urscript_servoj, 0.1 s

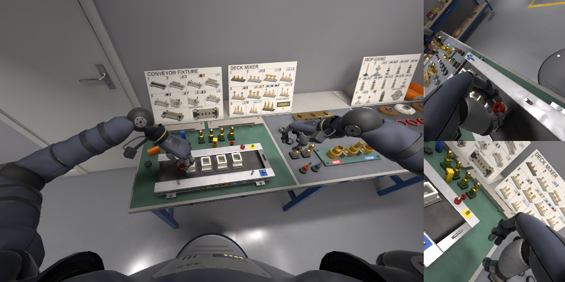R joints 40 78 -41 122 72 -58 17, 476 -308 169, 0 0 -100, 91 42 0, 30, tips 15 24 124, 23 69 125, 6 69 126, -10 40 66, -21 39 59. L joints 58 50 -65 114 98 -72 -48, 407 115 125, 0 0 -100, 24 97 0, 14, tips 15 -31 124, 24 -62 125, 7 -60 125, -10 -43 56, -22 -41 51. Torso joints 699. Base. Head 0 50. Camera 127 0 602, 64 0 -77, 0 -100 0
servoj([0.6906, 1.3638, -0.7127, 2.1228, 1.2510, -1.0171, 0.2965]) # right
rq_move(175) # right
set_thumb([0.015, 0.024, 0.124]) # right
set_index([0.023, 0.069, 0.125]) # right
set_middle([0.006, 0.069, 0.126]) # right
set_ring([-0.010, 0.040, 0.066]) # right
set_little([-0.021, 0.039, 0.059]) # right
servoj([1.0200, 0.8640, -1.1318, 1.9845, 1.7173, -1.2614, -0.8369]) # left
rq_move(217) # left
set_thumb([0.015, -0.031, 0.124]) # left
set_index([0.024, -0.062, 0.125]) # left
set_middle([0.007, -0.060, 0.125]) # left
set_ring([-0.010, -0.043, 0.056]) # left
set_little([-0.022, -0.041, 0.051]) # left
set_torso([0.699])
set_base([0.000, 0.000, 0.0000])
set_head([-0.0003, 0.8738])

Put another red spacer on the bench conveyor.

servoj([0.6910, 1.3622, -0.7132, 2.1212, 1.2498, -1.0179, 0.2959]) # right
rq_move(174) # right
set_ring([-0.010, 0.041, 0.065]) # right
servoj([0.9601, 0.9763, -1.1233, 2.1452, 1.6588, -1.1786, -0.7121]) # left
rq_move(254) # left
set_thumb([0.016, -0.041, 0.121]) # left
set_index([0.023, -0.057, 0.124]) # left
set_middle([0.006, -0.056, 0.123]) # left
set_ring([-0.011, -0.043, 0.055]) # left
set_little([-0.021, -0.041, 0.051]) # left
set_base([0.000, 0.000, -0.0001])
